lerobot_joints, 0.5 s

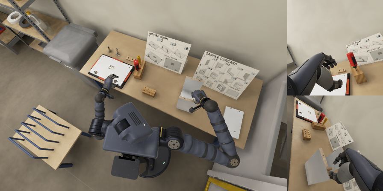R joints 136 110 -115 137 87 -71 3, 375 -356 289, 13 -1 -99, 89 44 11, 14, tips 15 26 124, 15 67 125, 6 44 74, -10 41 65, -22 40 59. L joints -4 20 16 137 38 -57 9, 497 260 241, 60 -31 -73, -78 -4 -63, 50, tips 15 -14 124, 21 -79 125, 4 -79 126, -13 -79 122, -28 -81 109. Torso joints 720. Base. Camera -47 -170 1282, 38 16 -91, 15 -98 -11
{"right_j1.pos": 135.8, "right_j2.pos": 109.8, "right_j3.pos": -114.6, "right_j4.pos": 136.7, "right_j5.pos": 87.4, "right_j6.pos": -70.6, "right_j7.pos": 3.4, "right_grip.pos": 15, "right_thumb_x.pos": 15.5, "right_thumb_y.pos": 26.4, "right_thumb_z.pos": 124.1, "right_index_x.pos": 15.4, "right_index_y.pos": 67.3, "right_index_z.pos": 125.3, "right_middle_x.pos": 6.3, "right_middle_y.pos": 43.8, "right_middle_z.pos": 74.0, "right_ring_x.pos": -9.8, "right_ring_y.pos": 41.1, "right_ring_z.pos": 65.0, "right_little_x.pos": -21.8, "right_little_y.pos": 39.7, "right_little_z.pos": 58.7, "left_j1.pos": -4.4, "left_j2.pos": 20.1, "left_j3.pos": 16.2, "left_j4.pos": 136.7, "left_j5.pos": 38.0, "left_j6.pos": -56.7, "left_j7.pos": 9.1, "left_grip.pos": 52, "left_thumb_x.pos": 15.3, "left_thumb_y.pos": -14.0, "left_thumb_z.pos": 124.1, "left_index_x.pos": 21.0, "left_index_y.pos": -78.8, "left_index_z.pos": 125.4, "left_middle_x.pos": 3.7, "left_middle_y.pos": -78.8, "left_middle_z.pos": 125.6, "left_ring_x.pos": -12.7, "left_ring_y.pos": -79.4, "left_ring_z.pos": 121.7, "left_little_x.pos": -27.6, "left_little_y.pos": -81.4, "left_little_z.pos": 108.8, "t1.pos": 720.3, "forward.pos": 0.0, "left.pos": 0.0, "turn_left.pos": 0.0}

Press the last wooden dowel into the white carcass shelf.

{"right_j1.pos": 135.2, "right_j2.pos": 107.4, "right_j3.pos": -112.0, "right_j4.pos": 133.0, "right_j5.pos": 93.6, "right_j6.pos": -77.3, "right_j7.pos": 3.0, "right_grip.pos": 15, "right_thumb_x.pos": 15.9, "right_thumb_y.pos": 26.5, "right_thumb_z.pos": 124.1, "right_index_x.pos": 15.3, "right_index_y.pos": 67.0, "right_index_z.pos": 125.3, "right_middle_x.pos": 6.3, "right_middle_y.pos": 43.9, "right_middle_z.pos": 74.2, "right_ring_x.pos": -9.8, "right_ring_y.pos": 40.7, "right_ring_z.pos": 65.3, "right_little_x.pos": -21.3, "right_little_y.pos": 39.1, "right_little_z.pos": 59.2, "left_j1.pos": -4.4, "left_j2.pos": 20.1, "left_j3.pos": 16.2, "left_j4.pos": 136.7, "left_j5.pos": 38.0, "left_j6.pos": -56.7, "left_j7.pos": 9.0, "left_grip.pos": 52, "left_thumb_x.pos": 15.4, "left_thumb_y.pos": -13.3, "left_thumb_z.pos": 124.0, "left_index_x.pos": 21.1, "left_index_y.pos": -79.3, "left_index_z.pos": 125.3, "left_middle_x.pos": 3.7, "left_middle_y.pos": -79.0, "left_middle_z.pos": 125.6, "left_ring_x.pos": -12.7, "left_ring_y.pos": -78.7, "left_ring_z.pos": 121.7, "left_little_x.pos": -27.6, "left_little_y.pos": -81.4, "left_little_z.pos": 108.8, "t1.pos": 720.5, "forward.pos": 0.0, "left.pos": 0.0, "turn_left.pos": 0.0}
